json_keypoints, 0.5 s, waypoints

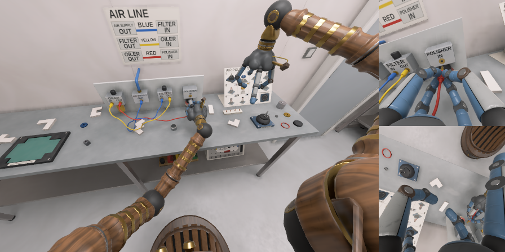R 646 -422 327, 0 -1 -100, 42 91 -1, 33, tips 0 -27 163, 143 0 160, 0 26 163, -143 0 160. L 806 -156 143, 99 3 -12, 8 -88 48, 11, tips 0 13 178, 15 1 179, 1 -18 179, -15 0 179. Base. Camera 116 -17 666, 68 -11 -73, -17 -99 0
{"right": {"points": [645.9, -421.4, 447.2, 634.3, -446.1, 327.3, 656.9, -397.8, 327.0], "thumb": [0.0, -26.6, 162.7], "index": [142.9, -0.1, 160.3], "middle": [0.2, 26.4, 162.9], "ring": [-143.4, -0.1, 159.9]}, "left": {"points": [687.1, -159.1, 157.1, 807.5, -169.1, 150.3, 804.9, -142.0, 135.6], "thumb": [0.0, 12.9, 178.0], "index": [15.1, 1.3, 179.1], "middle": [0.5, -17.6, 179.0], "ring": [-14.5, -0.1, 179.1]}, "base": [0.0, 0.0, 0.000]}

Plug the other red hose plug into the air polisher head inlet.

{"right": {"points": [646.0, -421.9, 446.9, 634.4, -446.8, 327.1, 657.1, -398.2, 326.8], "thumb": [0.0, -26.1, 161.9], "index": [147.3, 0.0, 156.0], "middle": [-0.6, 27.2, 162.4], "ring": [-146.4, -0.1, 157.1]}, "left": {"points": [720.1, -173.0, 158.9, 839.7, -167.4, 146.5, 836.3, -150.1, 137.1], "thumb": [0.0, -13.8, 159.6], "index": [-24.9, -0.2, 148.6], "middle": [0.3, 22.4, 149.1], "ring": [26.0, 0.0, 148.2]}, "base": [-0.2, 0.0, 0.000]}
